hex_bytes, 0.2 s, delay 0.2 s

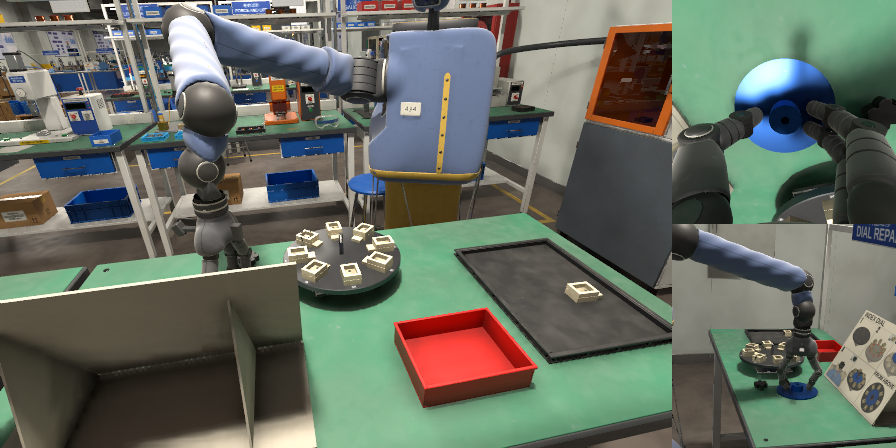R -238 444 587, 0 100 0, 17 0 99, 56, tips 0 -40 177, 15 39 178, -15 38 178. Camera 473, -2 46 89, 100 4 0

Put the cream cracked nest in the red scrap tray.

7E68376A87FE7FB81EA11800800800800800800800800800
